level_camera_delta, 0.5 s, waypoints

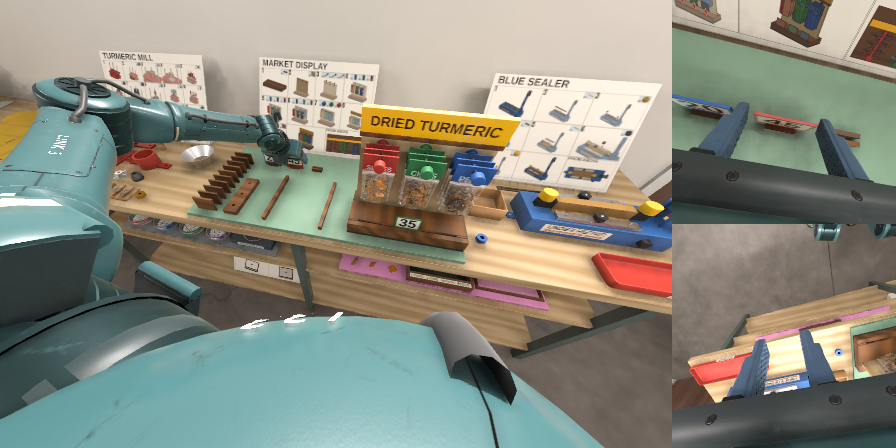R 451 144 74, 0 100 0, -97 0 25, 34. L -143 426 658, 14 77 63, 98 0 -21, 72. Base. Head 25 49. Camera 476, 0 76 65, 100 0 0

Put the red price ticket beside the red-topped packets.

R500500500 L500498502500500500479 B500500500 E501500
